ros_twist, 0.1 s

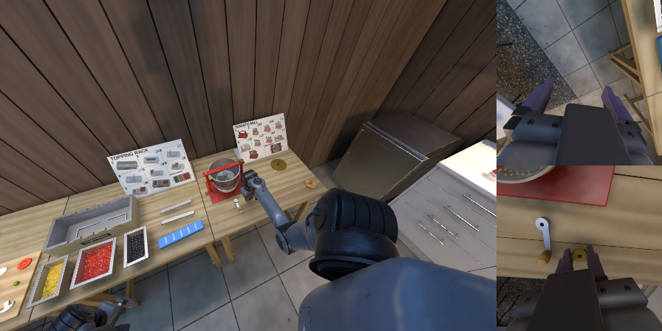R 325 -590 856, 0 -1 -100, -56 -83 0, 29. L 569 59 1015, 0 0 -100, 0 -100 0, 94. Base. Head -74 48. Camera 182 -76 1748, 19 -64 -74, -96 -28 0

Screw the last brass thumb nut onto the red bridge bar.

right_twist: {linear: {x: 0.002, y: -0.003, z: 0.087}, angular: {x: -0.01, y: -0.01, z: 0.67}}
right_gripper: {position: 0.023}
left_twist: {linear: {x: 0.000, y: 0.000, z: 0.000}, angular: {x: 0.00, y: 0.00, z: 0.00}}
left_gripper: {position: 0.094}
cmd_vel: {linear: {x: 0.000, y: 0.000}, angular: {z: 0.00}}
head: {pan: 0.00, tilt: 0.00}
